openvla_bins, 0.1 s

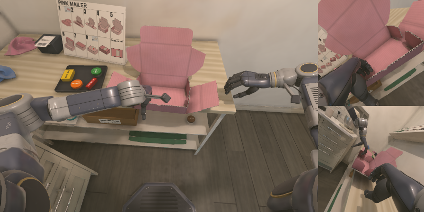R 316 -54 630, -42 43 80, -87 -42 -24, 31, tips 15 23 125, 21 70 125, 4 70 125, -13 70 121, -28 73 109. L -53 -8 650, 0 57 82, -13 81 -56, 89, tips 15 27 114, 21 -78 125, 4 -76 125, -12 -78 122, -27 -88 109. Base. Head 0 55. Camera 595, 0 -57 -82

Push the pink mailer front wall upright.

128 128 128 128 128 128 82 128 128 128 128 128 128 128 128 128 128 128 128 128 128 128 128 129 129 128 128 128 212 128 126 129 128 128 128 128 128 128 128 128 128 128 129 128 128 128 128 128 128
